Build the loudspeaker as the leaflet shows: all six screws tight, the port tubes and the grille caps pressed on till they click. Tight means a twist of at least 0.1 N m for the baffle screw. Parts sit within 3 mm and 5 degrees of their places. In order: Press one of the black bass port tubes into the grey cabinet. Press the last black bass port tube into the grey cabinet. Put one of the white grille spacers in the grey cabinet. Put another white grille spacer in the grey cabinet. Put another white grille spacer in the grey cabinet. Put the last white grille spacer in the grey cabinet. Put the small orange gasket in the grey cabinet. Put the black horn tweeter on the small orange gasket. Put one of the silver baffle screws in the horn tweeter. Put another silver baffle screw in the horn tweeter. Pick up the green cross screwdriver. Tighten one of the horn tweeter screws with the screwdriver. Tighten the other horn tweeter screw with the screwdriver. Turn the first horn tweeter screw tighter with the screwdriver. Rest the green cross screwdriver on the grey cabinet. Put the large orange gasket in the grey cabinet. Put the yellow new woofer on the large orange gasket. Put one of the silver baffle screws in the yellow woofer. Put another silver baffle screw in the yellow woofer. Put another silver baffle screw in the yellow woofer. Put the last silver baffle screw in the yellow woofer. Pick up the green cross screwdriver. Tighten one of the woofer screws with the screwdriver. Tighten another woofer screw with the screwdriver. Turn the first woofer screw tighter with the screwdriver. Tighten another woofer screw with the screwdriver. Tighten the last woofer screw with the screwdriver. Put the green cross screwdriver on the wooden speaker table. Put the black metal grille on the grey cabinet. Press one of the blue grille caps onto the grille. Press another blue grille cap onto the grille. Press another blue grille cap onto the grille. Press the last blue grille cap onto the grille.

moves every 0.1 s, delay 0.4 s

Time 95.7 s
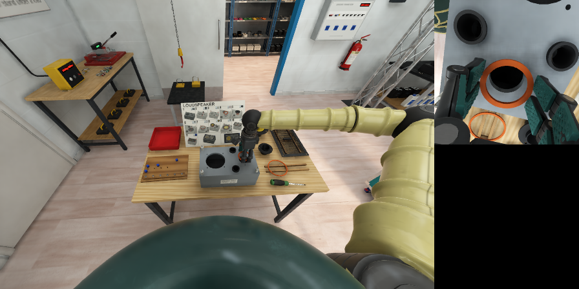C548 R538653370500600500493500600065e650570333 E495548

hold
R500501500
hold
R499501500
R499500500500500499514
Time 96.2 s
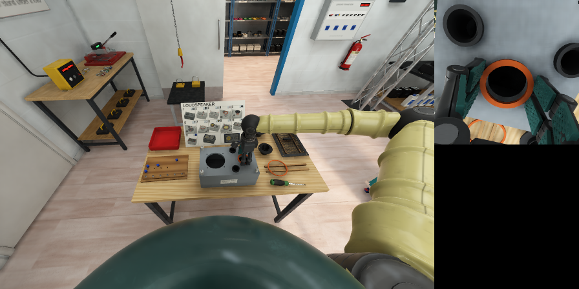C548 R538658370500600500493500600065e649572334 E495548

R499500500500500500510e500503500
Re501504499
R500499499
hold
hold
R499497500
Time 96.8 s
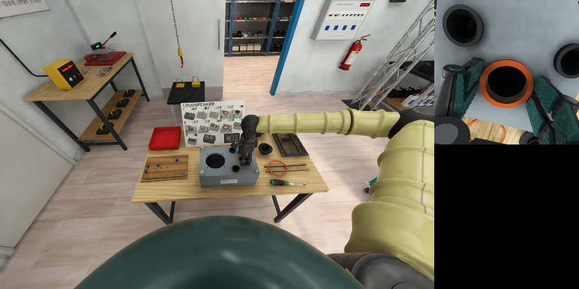C548 R538659370500600500493500600076e649572334 E495548

R500490500
R501482501
R506474506
R513470513e508489490
R524477523e512493486
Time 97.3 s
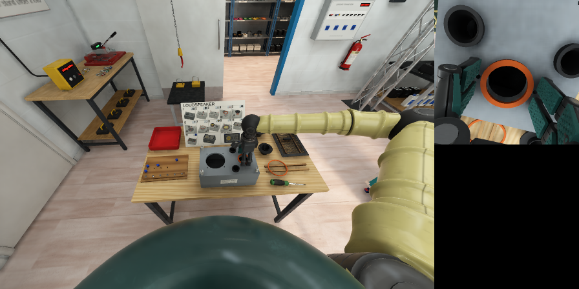C548 R538658370500600500493500600075e650572334 E495548

R534488530e514499484
R538499535e512502486
R538509534e509504489
R535519532e507508492
R533527530e506511494
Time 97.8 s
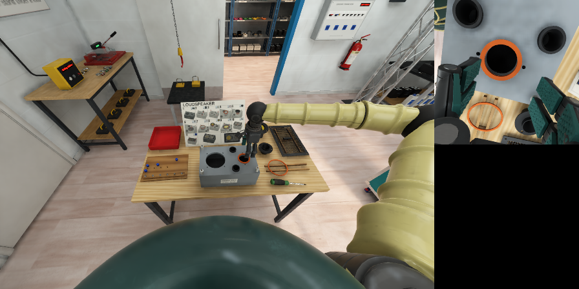C548 R544645376500600500493500600075e654566330 E495548

R533532529e504512496
R532532528e502511498
R528529525e500510500
R524524522e500510501
R518518516
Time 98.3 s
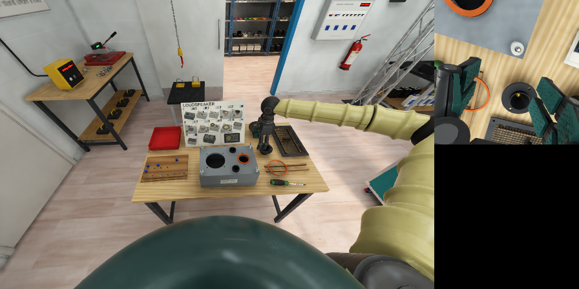C548 R563652394499600500493500600075e659570324 E495548

R512513511
R505507505
R500502502
hold
hold
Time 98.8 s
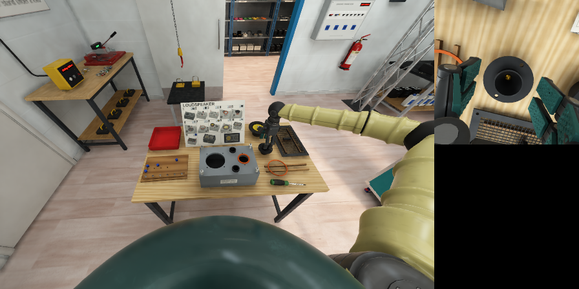C548 R577665406499600499493501600075e659575323 E495548

R501504499500500500491
R503510500
R505515500
R505517501
R503514500
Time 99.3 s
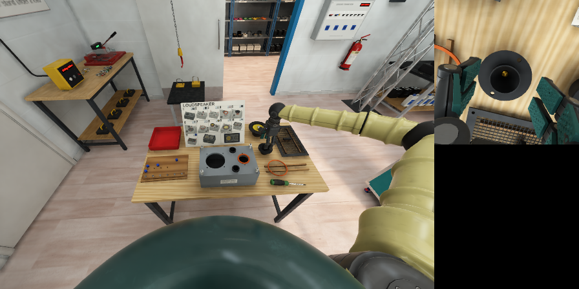C548 R579668408500600500493500600075e658576324 E495548

R501510500
R500508499
R499507499
R500505499e499505501
R500503500e499505501
